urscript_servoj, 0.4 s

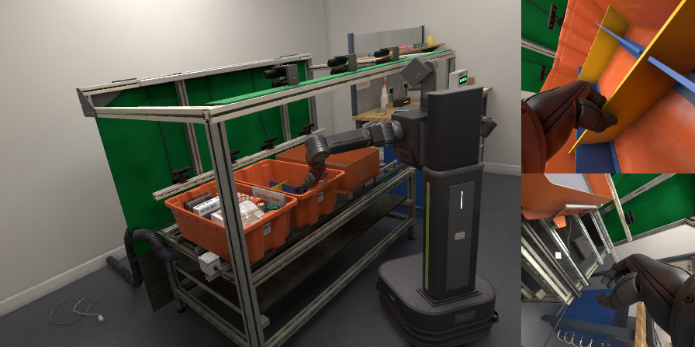R joints 49 55 -29 112 -125 81 172, 558 -287 235, 27 -28 -92, 79 61 5, 18, tips 13 24 104, 20 55 105, 5 55 105, -9 34 56, -18 33 50. L joints 64 98 -106 117 18 -59 86, 327 550 8, -15 31 -94, -82 -58 -6, 0, tips 13 -32 104, 21 -43 106, 5 -44 105, -9 -36 47, -18 -35 43. Torso joints 557. Base. Camera -1278 965 745, 94 -13 -32, -19 -97 -14
servoj([0.8573, 0.9512, -0.5078, 1.9501, -2.1732, 1.4071, 3.0092]) # right
rq_move(197) # right
set_thumb([0.013, 0.024, 0.104]) # right
set_index([0.020, 0.055, 0.105]) # right
set_middle([0.005, 0.055, 0.105]) # right
set_ring([-0.009, 0.034, 0.056]) # right
set_little([-0.018, 0.033, 0.050]) # right
servoj([1.1112, 1.7133, -1.8416, 2.0455, 0.3116, -1.0383, 1.4987]) # left
rq_move(255) # left
set_thumb([0.013, -0.032, 0.104]) # left
set_index([0.021, -0.043, 0.106]) # left
set_middle([0.005, -0.044, 0.105]) # left
set_ring([-0.009, -0.036, 0.047]) # left
set_little([-0.018, -0.035, 0.043]) # left
set_torso([0.557])
set_base([0.000, 0.000, 0.0000])

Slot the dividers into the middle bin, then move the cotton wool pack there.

servoj([0.8583, 0.9503, -0.5084, 1.9490, -2.1735, 1.4078, 3.0089]) # right
set_thumb([0.013, 0.024, 0.105]) # right
set_little([-0.018, 0.033, 0.049]) # right
servoj([1.1156, 1.7289, -1.8283, 2.0592, 0.3273, -1.0418, 1.4787]) # left
set_thumb([0.012, -0.031, 0.104]) # left
set_index([0.021, -0.044, 0.106]) # left
set_middle([0.005, -0.045, 0.105]) # left
set_base([0.000, 0.000, 0.0003])
